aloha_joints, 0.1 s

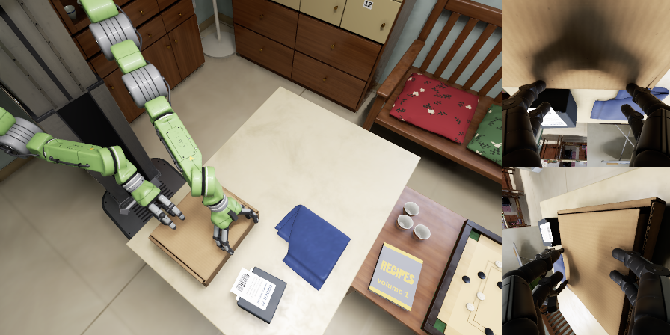R joints -27 -19 29 87 144 62 10, 542 -36 139, 73 7 -68, -68 -7 -73, 72, tips 18 -44 146, 18 44 147, -18 44 147, -18 -44 146. L joints -13 35 23 18 7 -61 -50, 718 83 99, 43 4 -90, -10 99 -1, 112, tips 17 64 147, 18 -65 147, -18 -63 147, -18 63 147. Torso joints 827. Base. Camera 960 -90 995, -36 36 -86, 73 68 -2
[-0.229, 0.607, 0.401, 0.315, 0.114, -1.057, -0.878, 0.89, 0.017, 0.064, 0.147, 0.018, -0.065, 0.147, -0.018, -0.063, 0.147, -0.018, 0.063, 0.147, -0.474, -0.340, 0.501, 1.517, 2.510, 1.082, 0.175, 0.57, 0.018, -0.044, 0.146, 0.018, 0.044, 0.147, -0.018, 0.044, 0.147, -0.018, -0.044, 0.146, 0.827, 0.000, 0.000, 0.000]

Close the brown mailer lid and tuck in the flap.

[-0.230, 0.617, 0.375, 0.308, 0.102, -1.041, -0.880, 0.87, 0.018, 0.062, 0.147, 0.018, -0.062, 0.147, -0.018, -0.062, 0.147, -0.018, 0.062, 0.147, -0.473, -0.333, 0.490, 1.504, 2.516, 1.066, 0.185, 0.57, 0.018, -0.044, 0.146, 0.018, 0.045, 0.147, -0.018, 0.044, 0.147, -0.018, -0.044, 0.146, 0.827, 0.000, 0.000, 0.000]
